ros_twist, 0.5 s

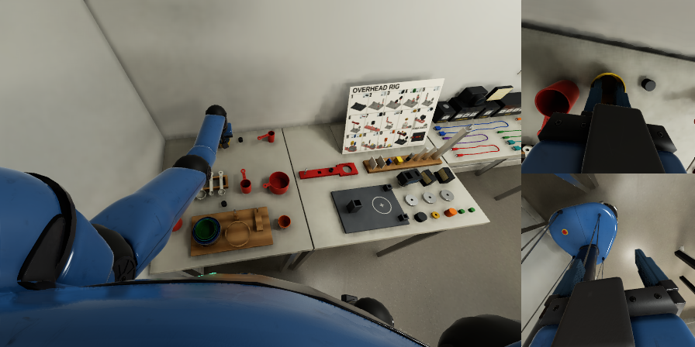R 123 -215 54, 0 0 -100, 0 -100 0, 94. L 718 327 32, 25 9 -97, 34 -94 0, 24. Base. Head 12 58. Camera 98 14 807, 52 11 -85, 21 -98 0

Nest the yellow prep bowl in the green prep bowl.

right_twist: {linear: {x: 0.000, y: 0.000, z: 0.000}, angular: {x: 0.00, y: 0.00, z: 0.00}}
right_gripper: {position: 0.094}
left_twist: {linear: {x: -0.003, y: -0.002, z: 0.020}, angular: {x: 0.00, y: 0.00, z: 0.00}}
left_gripper: {position: 0.034}
cmd_vel: {linear: {x: 0.000, y: 0.000}, angular: {z: 0.000}}
head: {pan: 0.00, tilt: 0.00}
